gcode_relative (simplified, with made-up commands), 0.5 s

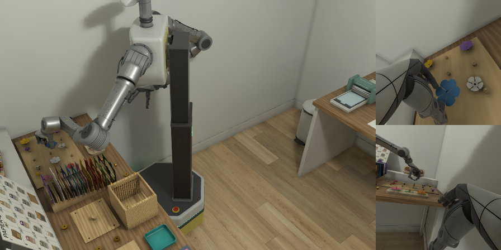R 162 -140 58, 32 54 -78, 87 16 47, 104, tips 9 -10 133, 25 112 135, 6 113 135, -11 113 131. L 588 286 67, 2 3 -100, -83 55 0, 17, tips 16 -27 122, 17 -74 124, 7 -47 74, -11 -44 66. Base. Camera -226 1709 1349, 3 -79 -62, -100 -4 0

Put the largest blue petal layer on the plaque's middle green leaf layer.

T1 G91 G1 X-0.3 Y-0.3 Z-0.1
T2 G91 G1 X-102.7 Y-63.7 Z2.4 A0.3 B-0.3 C17.5 S12.9
